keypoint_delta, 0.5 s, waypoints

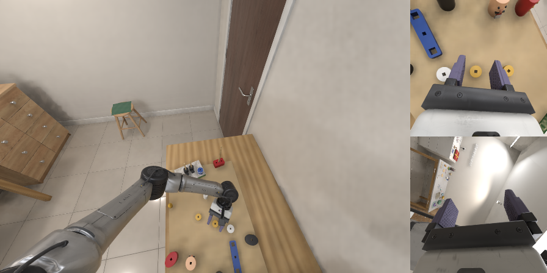R 83 -155 -465, -81 20 -56, 15 -84 -52, 94. L 49 760 86, -33 71 -63, -89 0 46, 50. Base. Head 25 51. Camera 833, 0 78 63, 100 0 0

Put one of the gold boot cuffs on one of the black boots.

R500500500 L497538504505500495507500499 B500500500
